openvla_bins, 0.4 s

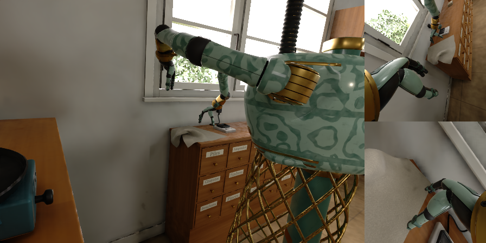R 143 8 1236, -7 97 21, -75 -19 63, 81, tips 13 -11 103, 18 86 105, 3 90 105. L -50 -133 804, -7 97 22, -12 21 -97, 46, tips 13 -9 105, 17 -69 105, 3 -69 105. Camera 1088, 7 -97 -22

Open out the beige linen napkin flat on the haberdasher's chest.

132 141 133 126 135 128 255 128 128 128 128 128 128 128 128 128 128 128 128 128 128 128 147 128 128 128 128 128 128 128 128 128
